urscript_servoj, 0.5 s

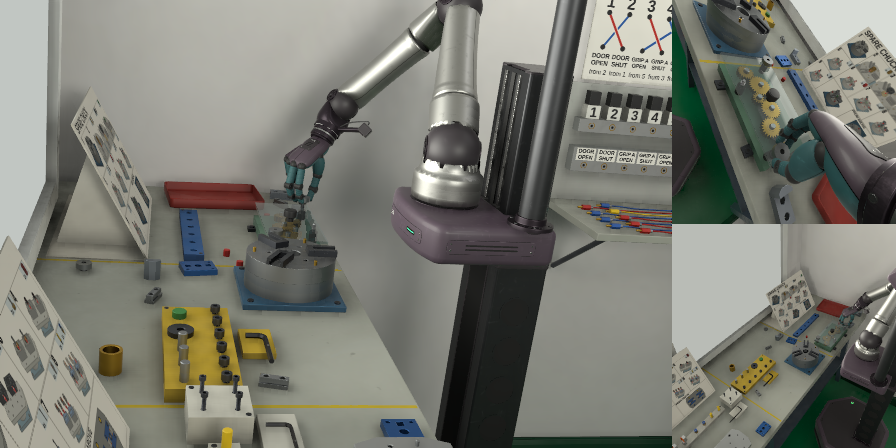R joints 104 40 45 114 14 43 -110, 289 -277 79, 0 0 -100, 83 56 0, 21, tips 16 29 124, 24 64 125, 6 65 125, -10 43 56, -22 41 51. Torso joints 705. Base. Camera 741 1627 631, -26 -92 -30, -97 23 11
servoj([1.8232, 0.6896, 0.7890, 1.9938, 0.2493, 0.7486, -1.9233])
rq_move(199)
set_thumb([0.016, 0.029, 0.124])
set_index([0.024, 0.064, 0.125])
set_middle([0.006, 0.065, 0.125])
set_ring([-0.010, 0.043, 0.056])
set_little([-0.022, 0.041, 0.051])
set_torso([0.705])
set_base([0.000, 0.000, 0.0000])

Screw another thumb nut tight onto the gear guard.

servoj([1.7668, 0.6673, 0.7158, 1.9960, 0.3221, 0.7512, -1.9884])
rq_move(239)
set_thumb([0.017, 0.045, 0.120])
set_index([0.023, 0.056, 0.123])
set_middle([0.006, 0.057, 0.122])
set_little([-0.021, 0.041, 0.051])
